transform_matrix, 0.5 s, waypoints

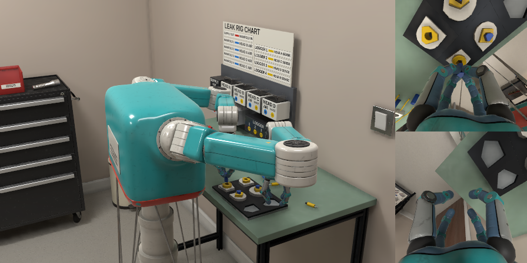R 310 -289 100, 0 0 -100, 98 18 0, 41, tips 0 -28 123, 28 0 123, 0 27 123, -27 0 123. L 262 -25 75, -4 -7 -100, 13 -99 6, 9, tips 0 11 123, 9 0 123, 0 -11 124, -10 0 124. Base. Camera -304 -1295 752, 32 88 -35, 94 -35 -2
right matrix: -0.179 0.984 0.000 0.310 0.984 0.179 -0.003 -0.289 -0.003 -0.001 -1.000 0.100; gripper: 0.041; thumb: 0.000 -0.028 0.123; index: 0.028 0.000 0.123; middle: 0.000 0.027 0.123; ring: -0.027 0.000 0.123
left matrix: 0.991 0.127 -0.043 0.262 0.124 -0.990 -0.069 -0.025 -0.051 0.063 -0.997 0.075; gripper: 0.009; thumb: 0.000 0.011 0.123; index: 0.009 0.000 0.123; middle: 0.000 -0.011 0.124; ring: -0.010 0.000 0.124
base: 0.000 0.000 0.000

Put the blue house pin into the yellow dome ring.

right index: 0.028 0.000 0.124
left matrix: 0.989 0.130 -0.069 0.265 0.126 -0.990 -0.057 -0.026 -0.076 0.048 -0.996 0.070; gripper: 0.000; thumb: 0.000 -0.001 0.117; index: -0.005 0.000 0.114; middle: -0.001 0.007 0.113; ring: 0.009 0.000 0.113
